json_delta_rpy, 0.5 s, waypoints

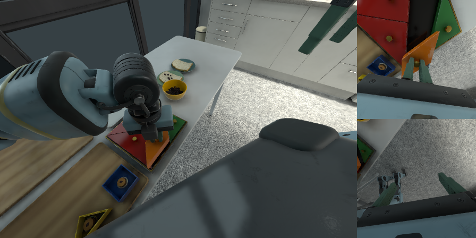R 323 -447 332, 0 0 -100, 0 -100 0, 110. L 392 -48 107, 0 -1 -100, -34 -94 1, 14. Base. Camera 211 -33 443, 52 -26 -81, -45 -89 0

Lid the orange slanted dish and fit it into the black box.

{"right": {"position": {"x": -0.1, "y": -0.3, "z": 0.1}, "rotation": {"roll": 0.1, "pitch": 0.0, "yaw": 0.0}}, "left": {"position": {"x": 2.1, "y": -2.5, "z": -13.0}, "rotation": {"roll": -0.2, "pitch": -0.1, "yaw": 0.0}, "grip": 0.00}, "base": {"forward": 0.1, "left": -0.3, "turn_left": 0.0}}
